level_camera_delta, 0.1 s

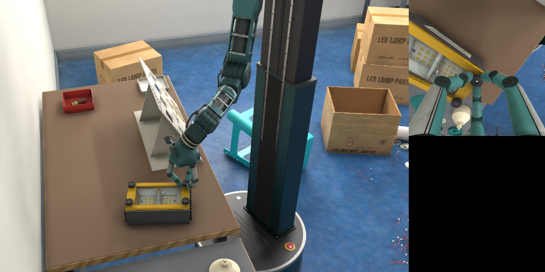R -60 1022 1163, 1 100 0, 99 -1 15, 19, tips 0 -17 153, 15 9 152, -16 9 152. Base. Camera 1117, 0 58 81, 100 0 0

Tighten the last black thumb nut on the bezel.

R501499500500559500485t500518491i480488488m520488488 B500500500
